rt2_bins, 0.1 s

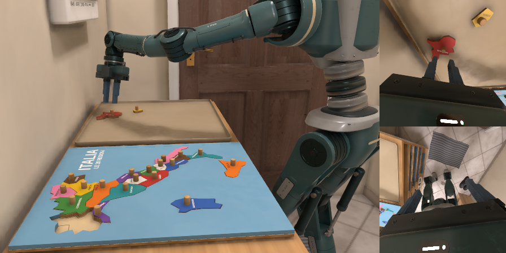R 332 -120 331, 0 0 -100, 0 -100 0, 110. L 539 537 70, -14 22 -96, -86 -51 0, 27. Base. Camera -607 1014 375, 77 -55 -32, -59 -81 0

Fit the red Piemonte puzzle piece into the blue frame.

0 128 128 128 128 128 128 0 128 129 126 128 128 128 192 128 128 128
